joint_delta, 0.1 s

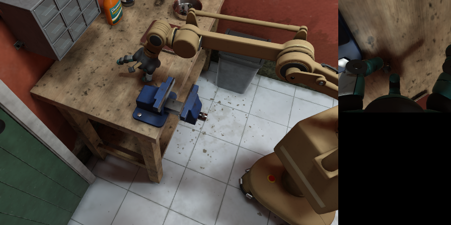R joints -48 74 93 5 68 48, 592 659 897, 19 32 -93, 98 -4 19, 81, tips 0 -35 119, 83 48 108, -19 11 120. Torso joints 21. Camera -63 800 1680, 47 -18 -86, -38 -92 -1

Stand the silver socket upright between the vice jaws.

R499499518499500501499t500500500i500501499m499500500
